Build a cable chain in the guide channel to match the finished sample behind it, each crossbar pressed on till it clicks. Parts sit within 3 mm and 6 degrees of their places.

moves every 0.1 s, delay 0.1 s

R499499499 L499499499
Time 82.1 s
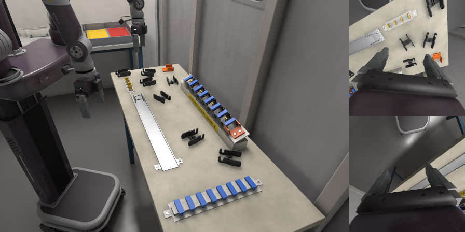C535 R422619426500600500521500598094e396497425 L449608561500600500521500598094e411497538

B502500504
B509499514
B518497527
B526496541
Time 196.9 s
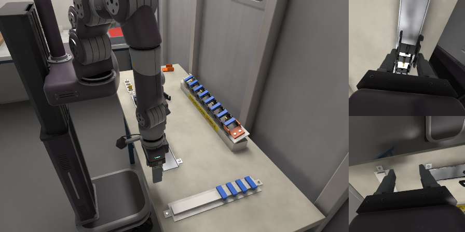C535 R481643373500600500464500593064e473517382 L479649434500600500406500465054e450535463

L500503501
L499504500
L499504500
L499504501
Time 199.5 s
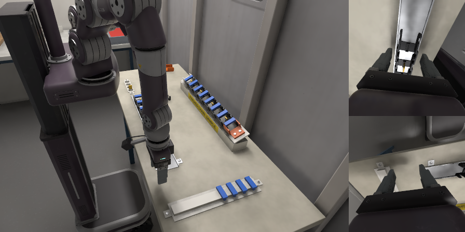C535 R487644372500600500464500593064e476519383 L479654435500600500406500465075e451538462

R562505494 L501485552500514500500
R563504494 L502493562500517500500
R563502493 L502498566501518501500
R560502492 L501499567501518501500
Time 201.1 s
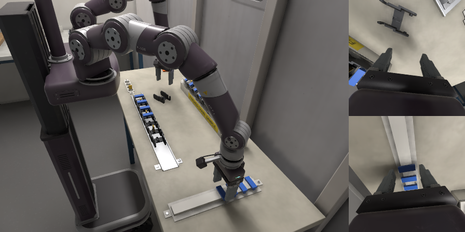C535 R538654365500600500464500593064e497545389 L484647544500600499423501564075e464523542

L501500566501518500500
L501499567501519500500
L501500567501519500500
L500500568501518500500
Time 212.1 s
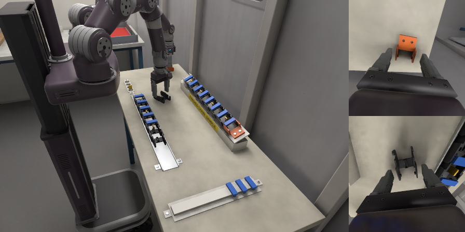C535 R480656518500600500428500431076e465535492 L488653613500600500478500598075e451550574

R500505499
R500503499
R499502499500500499460
R499500499500500500460
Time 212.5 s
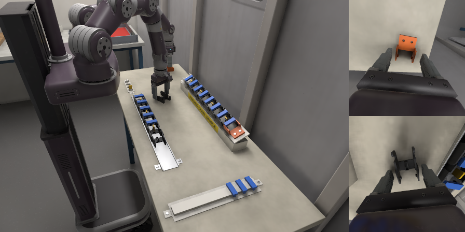C535 R480659519500600500428500431076e465538493 L488653613500600500478500598075e451550574

R499499498500500500460
R500499498501500500490
R499497499501500500490
R499489498500500500490
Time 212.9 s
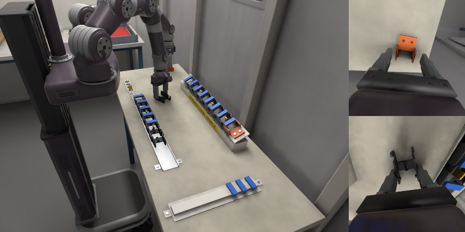C535 R480659519500600500428500431055e466538493 L488653613500600500478500598075e451550574

R499478495
R501468483500502500500
R502464468500504500500
R502473452499506500500
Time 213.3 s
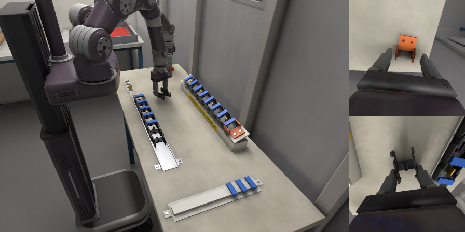C535 R480649514500600501427501432055e465525487 L488653613500600499478501598075e451550574

R503486441499507500500
R504495437499507500500
R505498437499507500500
R504498437499507500500
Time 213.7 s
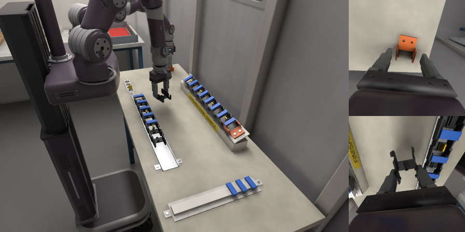C535 R481643493500600501421501439055e469519478 L488653613500600500478500598075e451550574

R502498437499507500500e514496461 Le500500500
R502500437499508501500e516498458
R504500438499508500500e521500457 Le500502500
R505499438499507500500e520500452
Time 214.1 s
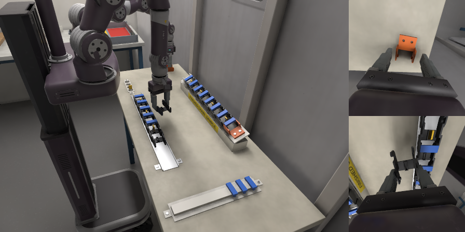C535 R482643463500600501414500449055e480516457 L488653613500600500478500598075e451551575

R504500438499507499500e519500449
R502501438499507500500
R503502440499507500500
R502506447498507500500
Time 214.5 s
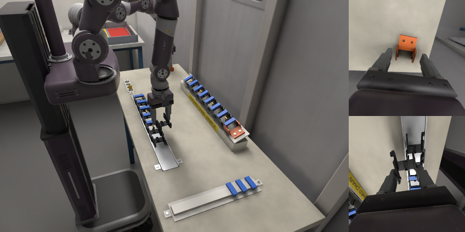C535 R484643436500600502409500458055e487517432 L488653613500600500478500598075e451551574

R500510457498505499500
R500512473498503499500
R501512486
R500507495
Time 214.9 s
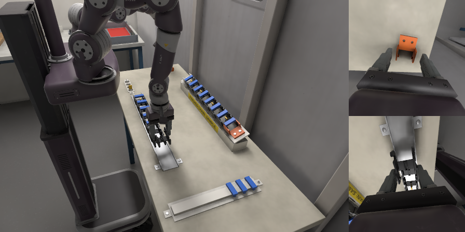C535 R485648421500600500407501464055e489522420 L488653613500600500478500598075e451551574

R499502499500500500500
hold
hold
hold
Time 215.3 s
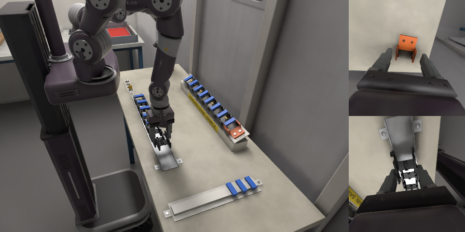C535 R485649420500600500406500465055e489522419 L488653613500600500478500598075e451551574

R500501499 L499501500
R499502498 L499504500
R499502498 L500505499
R499502499 L501504499
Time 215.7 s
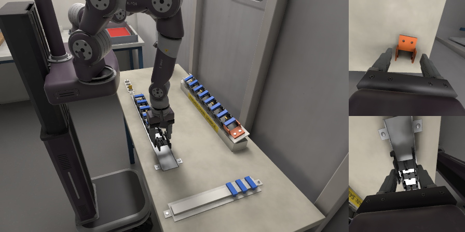C535 R485650420500600500406500465055e489523419 L488654613500600500478500598075e451552575

L501504499
R499502500 L500504499
R499503500 L499504499
R499504499 L499504499
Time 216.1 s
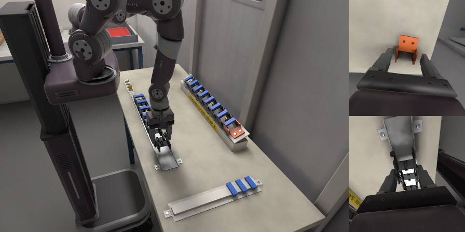C535 R485651420500600500407500465055e490524419 L488656613500600500478500598075e451554574

R499505499 L499503499
R499505499 L499503499
R500505500 L499504500
R500505500 L499504500
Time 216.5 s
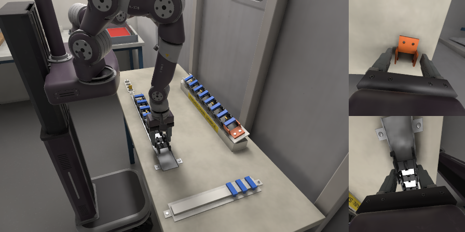C535 R485653420500600500407500465055e491526419 L488658613500600500478500598075e451556575

R499505499 L499503499
R499504499
R499504499 L499499499
R499505499
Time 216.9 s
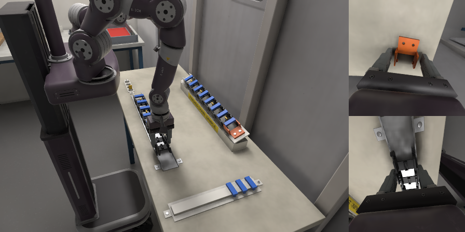C535 R485656420500600500406500465055e492529418 L488660613500600500478500598075e451557575

R499505499
R499505499
R498504499
hold
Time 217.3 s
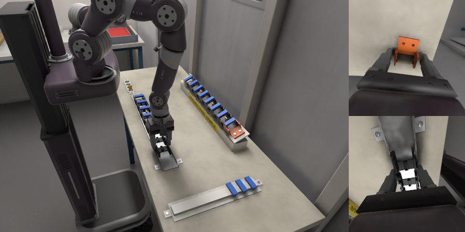C535 R485658420500600500406500465055e493532418 L488660613500600500478500598075e451557575

R499501499
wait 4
L499498498
hold
hold
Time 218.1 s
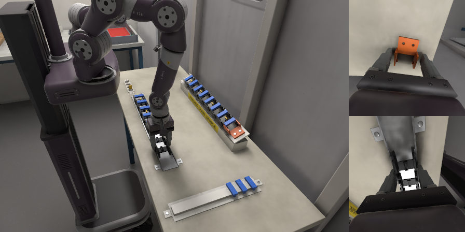C535 R485658420500600500406500465055e493532418 L488659613500600500478500598075e451557575

hold
R499499499
hold
hold
hold
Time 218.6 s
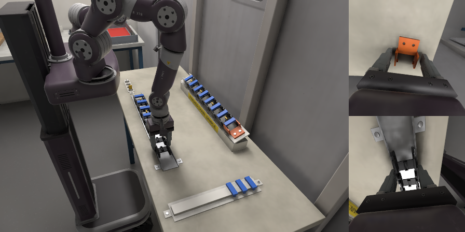C535 R485658420500600500406500465055e493532418 L488659613500600500478500598075e451557575

R499500499500500500521 L500498499
L501497499500499500460
L501497499500499500460
R500499500 L500499499500500500460
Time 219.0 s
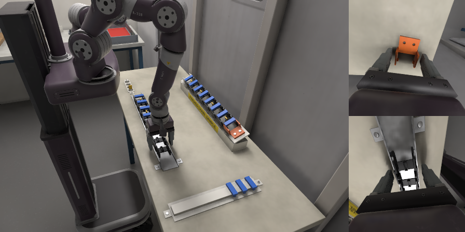C535 R484658420500600500406500465076e493532418 L489659613500600500477500597075e452557574

hold
hold
L499499499500500500460
L499499499500500500490
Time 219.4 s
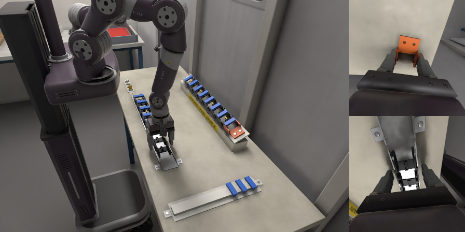C535 R485658420500600500406500465076e493532418 L489659613500600499478500597054e452557574

L499498499500500500490
R499498499 L499497499500500500490
R499491500 L499488499
R501483500500502500500 L499476496501499499500
R509475501500510500500 L497466483500494500500
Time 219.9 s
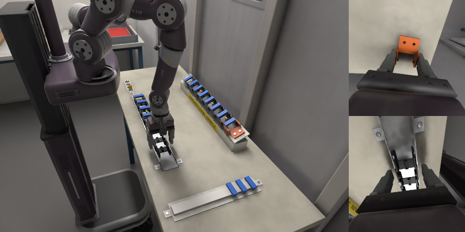C535 R485656420500600500406500465076e492530418 L489656612500600500477500597054e452555574

R519473503500520500500 L494463466499489500500
R528481504500529500500 L494473451499484500500
R534491505500534500488 L494486440499481501500
R535498505501536500500e516500507 L494495436499479501500e507483485
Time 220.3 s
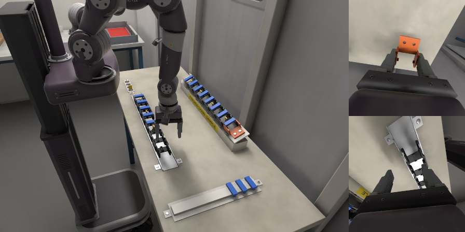C535 R494647421500600499400500498076e489520421 L487644596501600501460500591054e453534568

R536499505501536500500e516503506 L494498434499479501500e512477470
R535499506501536500500e509504506 L493498434499479501500e513480468
R535498506500536500500 L491497434499478500500e513483466
R533499505500536500500 L490498435499479500500e512488465
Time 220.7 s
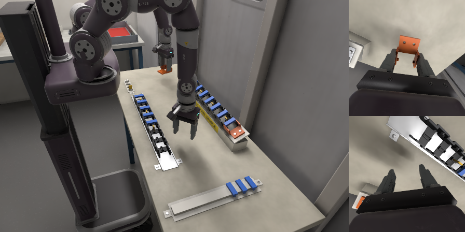C535 R510647424500600500414500551064e495520424 L484643569500600501433500574054e458523555

R533499505500536499500 L491499435499479500500e512490462
R531499505500532499500 L493500435499479500500
R527499504500527499500 L493500435499479500500
R519499503500520499500 L493499435499478500500
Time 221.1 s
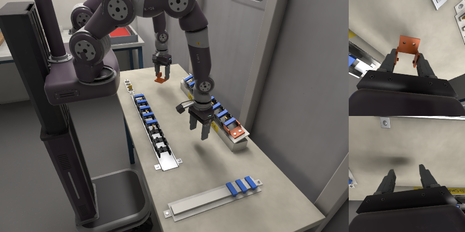C535 R524646426500600500449500586064e498524426 L481643541500600501413500549054e462518538

R512498502500513499500 L493499435499478500500
R504499501500506500500 L492499436499479500500
L492499436499479500500
R499499500 L493499435499479500500
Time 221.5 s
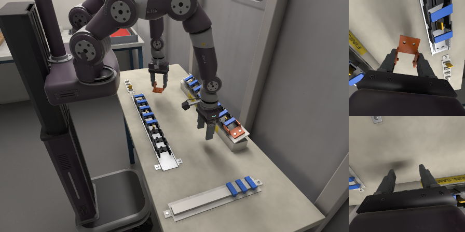C535 R529646426500600500465500594064e500525427 L477642513500600500402500519054e465516516

L495499434500479500500
L495498435500479500500
L494498437500479500500
L492499444499481500500
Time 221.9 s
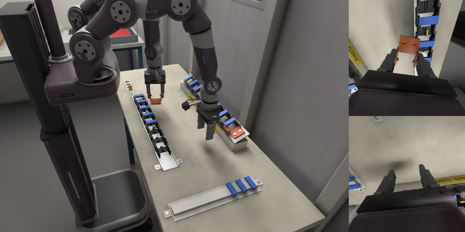C535 R529646426500600500464500593064e500526427 L474642482500600501401500483054e459517488

L493499453499484500500
L494499465499488500500
L496499476499492500500
L498500487
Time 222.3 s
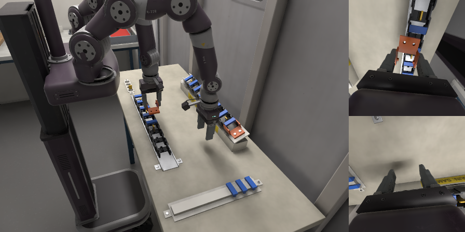C535 R529646426500600500464500593064e500526427 L472642467500600501406500466054e455518479

hold
hold
hold
hold
hold
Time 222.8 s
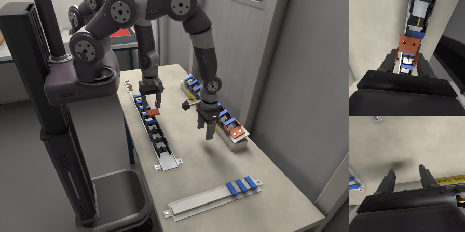C535 R529646426500600500464500593064e500526427 L472642465500600500406500465054e454518477

R498498502 L499499502
hold
R498498501
hold
hold
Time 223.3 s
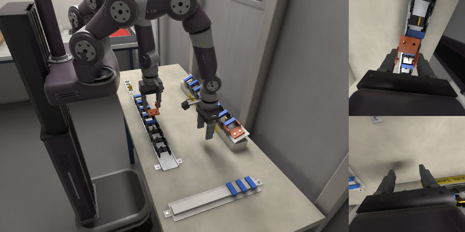C535 R529646427500600500464500593064e500525427 L472642465500600500406500465054e454518477

hold
B500494500
B499483500
B497472500
R500501496501500500500 B496462500
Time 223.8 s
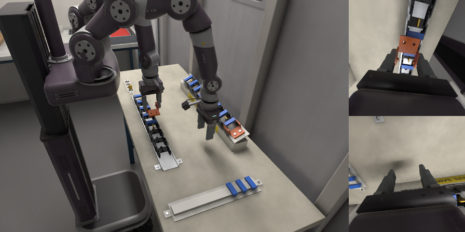C535 R529646425500600499464501593064e501525424 L473642463500600499406500465054e455518474

B496453500
B496446500
B496443500
B495442500
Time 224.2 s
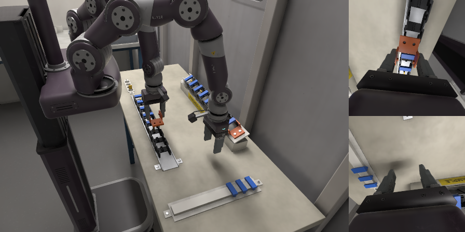C535 R535646405500600500464500593064e506525405 L478642443500600500406500465054e460518455

B495443500
B496446500
B496452500
B496460500
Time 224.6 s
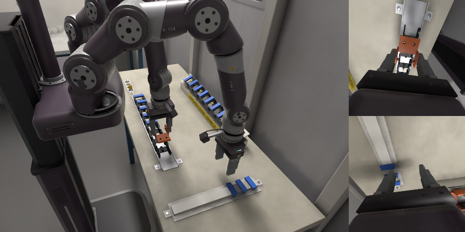C535 R543646378500600500464500593064e514525377 L486642417500600500406500465054e469518427

B498470500
B499481501
hold
hold
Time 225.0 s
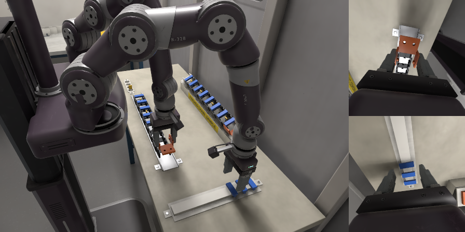C535 R546646368500600500464500593064e517525369 L490642406500600500406500465054e472518419

hold
hold
hold
hold
